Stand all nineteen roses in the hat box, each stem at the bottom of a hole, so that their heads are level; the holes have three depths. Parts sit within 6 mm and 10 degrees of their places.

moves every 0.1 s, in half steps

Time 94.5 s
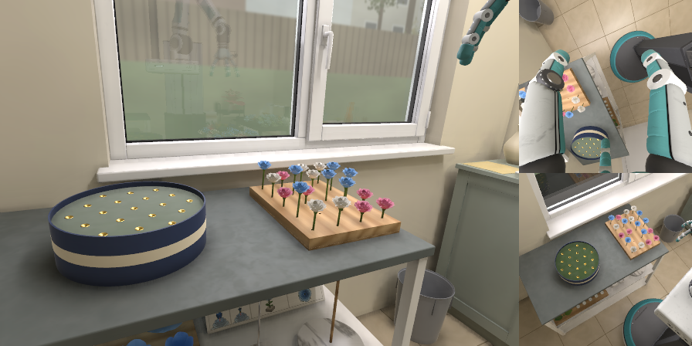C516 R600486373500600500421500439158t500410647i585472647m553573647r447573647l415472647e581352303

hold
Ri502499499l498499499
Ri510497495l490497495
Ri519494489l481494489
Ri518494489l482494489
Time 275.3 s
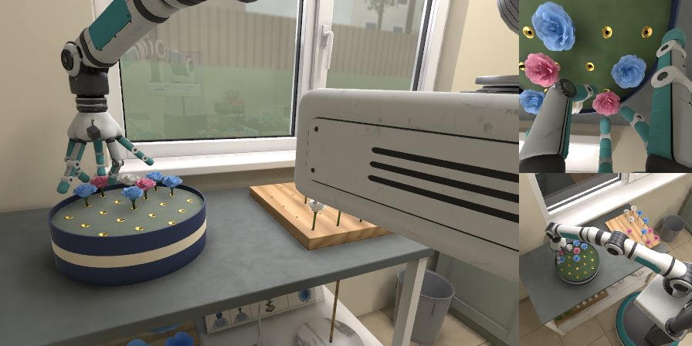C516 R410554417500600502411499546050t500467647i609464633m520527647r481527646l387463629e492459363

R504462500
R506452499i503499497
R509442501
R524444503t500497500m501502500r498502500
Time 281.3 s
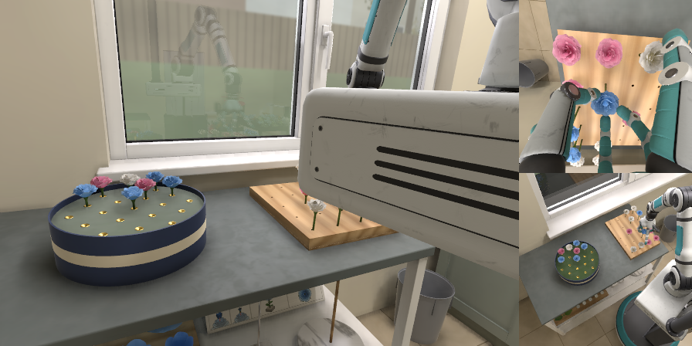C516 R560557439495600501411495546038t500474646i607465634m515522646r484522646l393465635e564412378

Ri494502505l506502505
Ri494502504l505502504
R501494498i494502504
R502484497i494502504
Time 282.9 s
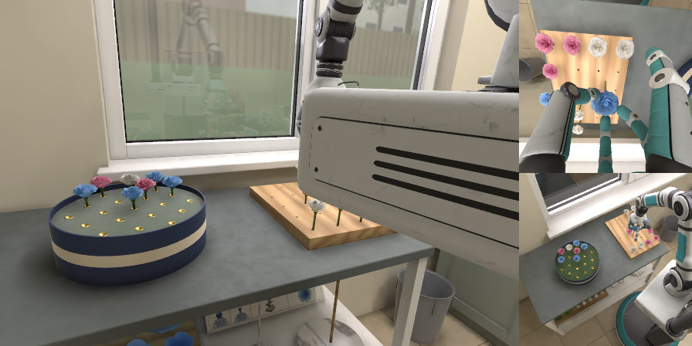C516 R536532430497600501411497546038t500473646i590471645m516522647r484522646l400467640e555398359

R414488467
R414486467
R416488468
R416490468500500500500
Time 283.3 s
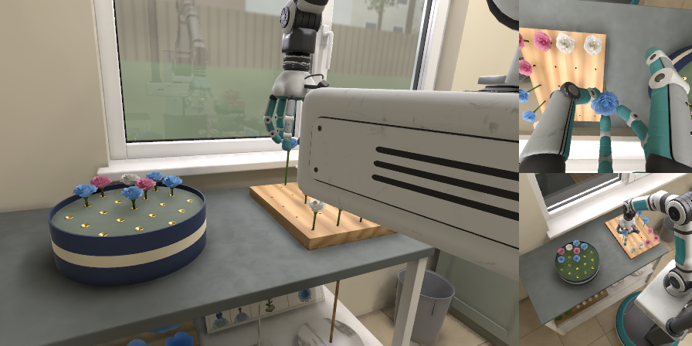C516 R516530423497600501411497546038t500473646i590471645m516522647r484522646l400467640e548397355

R413490469
R415490470
R415490470
R414490472
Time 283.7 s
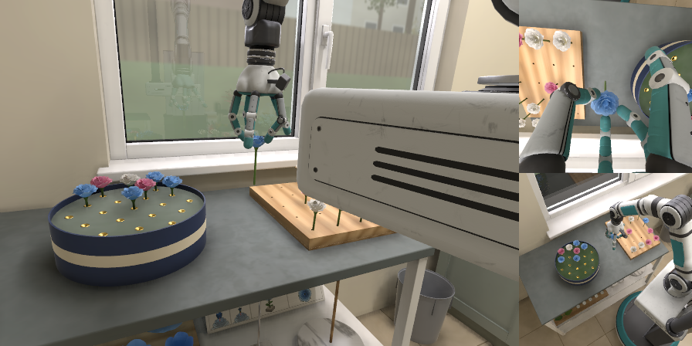C516 R497528417498600501411497546038t500473646i590471645m516522647r484522646l400467640e541398352

R414492472
R415490470498500499500
R417488467
R414488467
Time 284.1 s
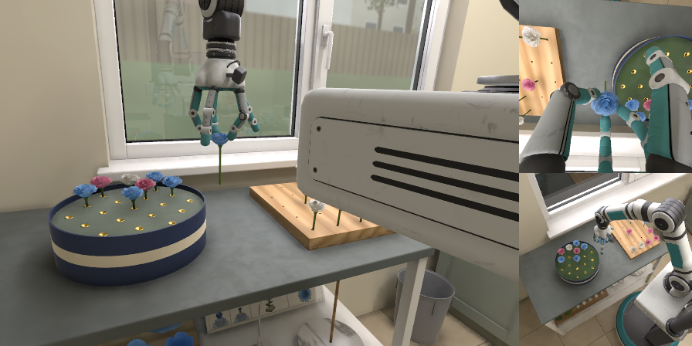C516 R477526410499600500411499546038t500473646i590471645m516522647r484522646l400467640e533400351

R414490467
R413490469
R412490471
R412488471500500500500
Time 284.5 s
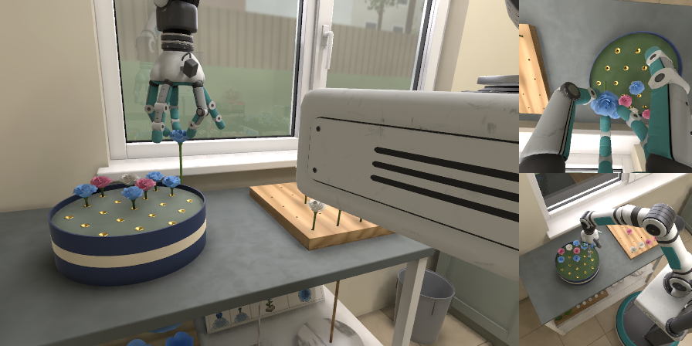C516 R457524403499600500411499546038t500473646i590471645m516522647r484522646l400467640e524404349

R414488472
R415490470
R416490468
R415490470
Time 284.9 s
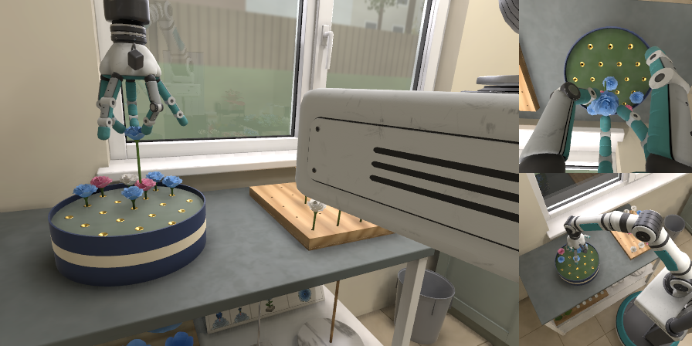C516 R438522396500600500411499546038t500473646i590471645m516522647r484522646l400467640e514410348

R414490472498500499500
R417492471
R418494472
R418494472
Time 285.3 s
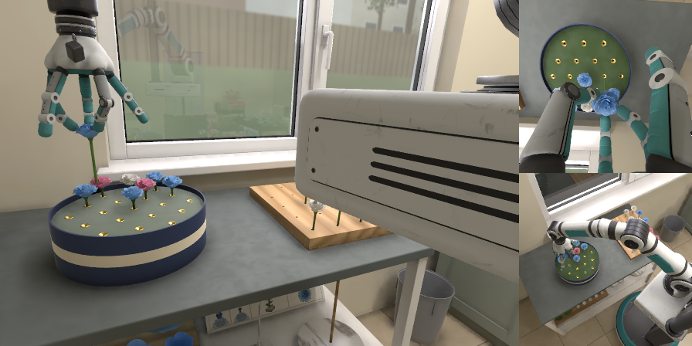C516 R418521390501600500411501547038t500473646i590471645m516522647r484522646l400467640e503420347

R432510476
R457536485
R481550493
R498546496
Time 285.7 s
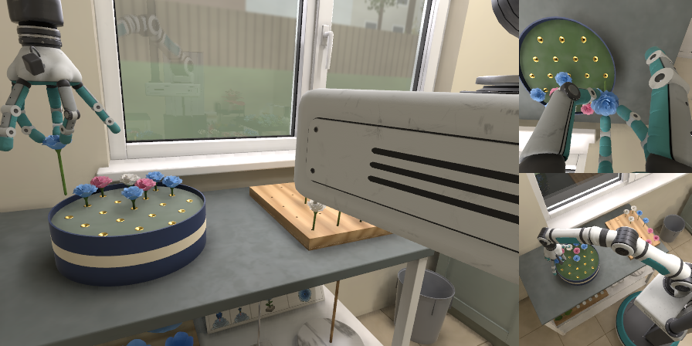C516 R407528386501600500411501547038t500473646i590471645m516522647r484522646l400467640e495431347

R504538498
R506528499
R506518499
hold
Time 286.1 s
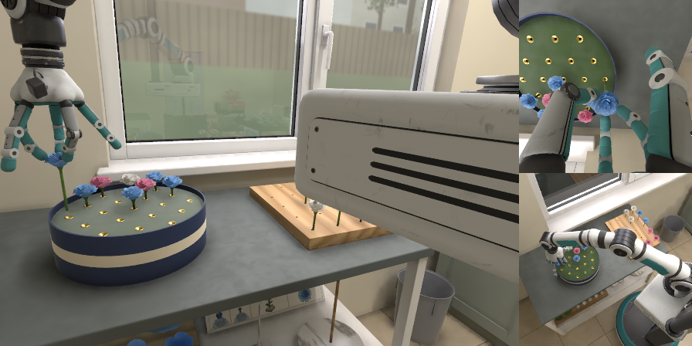C516 R407535386500600500411500546038t500473646i590471645m516522647r484522646l400467640e494433348

hold
hold
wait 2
R504496500
hold
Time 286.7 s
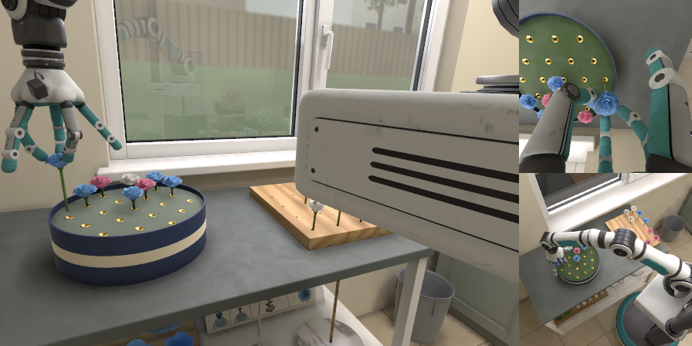C516 R407535386500600500411500546038t500473646i590471645m516522647r484522646l400467640e494433348

hold
hold
R503500499
R504504498
R504508498
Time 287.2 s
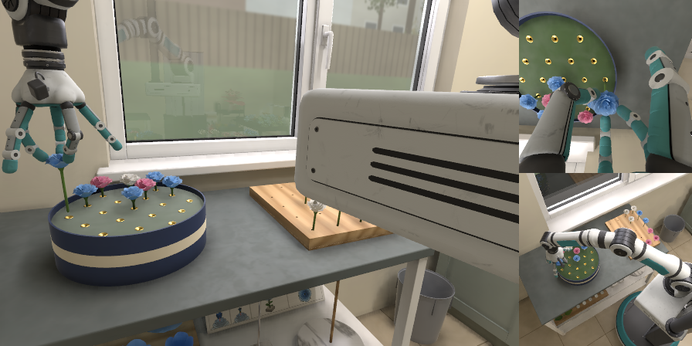C516 R408535386500600500411500546038t500473646i590471645m516522647r484522646l400467640e494433348

R504510498
R504510500
R504508500
R504508500
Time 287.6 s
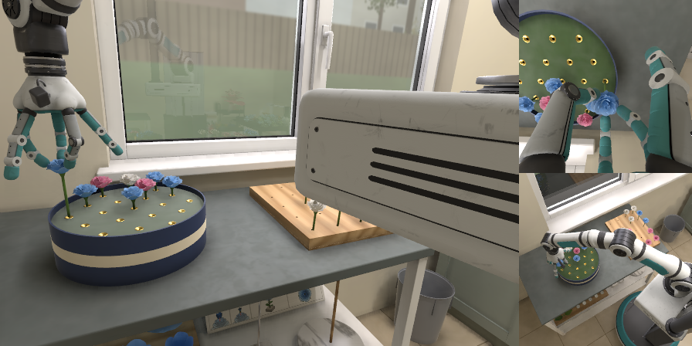C516 R408538386500600500411500546038t500473646i590471645m516522647r484522646l400467640e494434348

R503508499
R503510499
R503510499
R504508500
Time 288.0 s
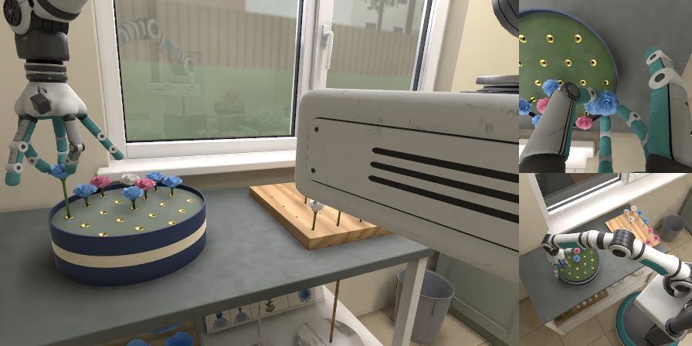C516 R408540386500600500411500546038t500473646i590471645m516522647r484522646l400467640e493435348

R504508500
R503508499
R502508501
R502508501
